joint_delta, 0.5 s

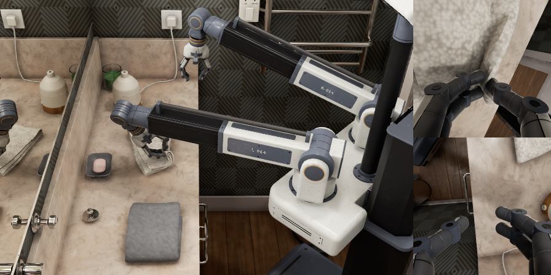R joints -19 105 260 0 -100 -26, 692 55 193, 8 3 -100, 70 71 8, 34, tips 0 -26 146, 12 25 147, -12 25 147. L joints 26 90 216 22 -113 47, 574 332 57, -20 -49 -85, -31 -79 52, 0, tips 0 12 146, 12 -4 146, -12 -4 146. Torso joints 615. Camera -540 1280 1308, 53 -56 -63, -72 -70 1

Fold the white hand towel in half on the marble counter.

R500500500500500500501t500500500i500500500m500500500 L497475496508517496500t500467480i500524486m500525486
